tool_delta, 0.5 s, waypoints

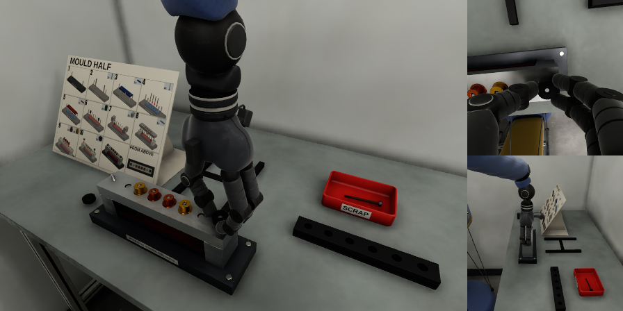R -26 310 312, 0 100 0, 79 0 -61, 17, tips 0 -20 176, 15 19 178, -15 19 177. Base. Camera 435, 0 54 84, 100 1 0

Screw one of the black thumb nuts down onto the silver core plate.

R502501499499500613485t500515494i500490496m500490496 B500500500
